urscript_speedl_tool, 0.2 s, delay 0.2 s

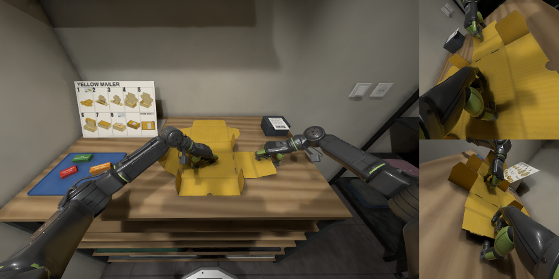R 252 498 423, -24 97 1, -95 -23 21, 30, tips 16 16 107, 16 78 108, 6 44 74, -10 40 66, -22 39 60. L -24 502 408, 2 100 1, -95 3 -32, 30, tips 16 -16 107, 16 -78 108, 7 -43 74, -10 -40 66, -21 -39 60. Base. Head 0 40. Camera 502, 0 64 77, 100 0 0

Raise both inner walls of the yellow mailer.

speedl(in_tool([0.017, 0.087, -0.129, -0.07, 0.01, -0.01]), a=5) # right
rq_move(175) # right
set_thumb([0.000, 0.000, 0.000]) # right
set_index([0.000, 0.000, 0.000]) # right
set_middle([0.000, 0.000, 0.000]) # right
set_ring([0.000, 0.000, 0.000]) # right
set_little([0.000, 0.000, 0.000]) # right
speedl(in_tool([0.003, -0.001, 0.001, 0.00, 0.00, 0.00]), a=5) # left
rq_move(171) # left
set_thumb([0.001, 0.005, 0.005]) # left
set_index([0.000, 0.000, 0.000]) # left
set_middle([0.000, 0.000, 0.000]) # left
set_ring([0.000, 0.000, 0.000]) # left
set_little([0.000, 0.000, 0.000]) # left
set_base([0.000, 0.000, 0.00])
set_head([0.00, 0.00])
